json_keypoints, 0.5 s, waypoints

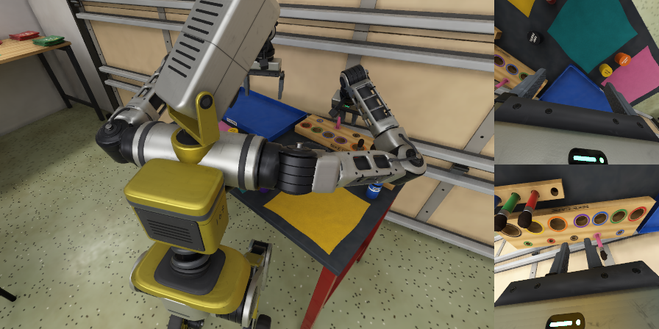R 503 -368 165, 40 -15 -90, 36 93 0, 29. L 462 -56 255, 0 0 -100, 0 100 0, 110. Base. Camera -349 -238 648, 72 22 -66, 27 -96 -3
{"right": {"points": [454.4, -349.9, 273.7, 493.6, -391.0, 165.2, 511.4, -345.3, 165.5]}, "left": {"points": [462.2, -55.7, 375.5, 462.0, 9.2, 255.4, 462.1, -120.8, 255.5]}, "base": [0.0, 0.0, 0.000]}

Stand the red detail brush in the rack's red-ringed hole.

{"right": {"points": [357.9, -371.2, 281.5, 390.9, -416.4, 172.6, 414.0, -373.2, 172.6]}, "left": {"points": [462.0, -55.8, 375.4, 461.9, 9.3, 255.4, 462.0, -120.7, 255.4]}, "base": [-0.3, -0.1, 0.000]}
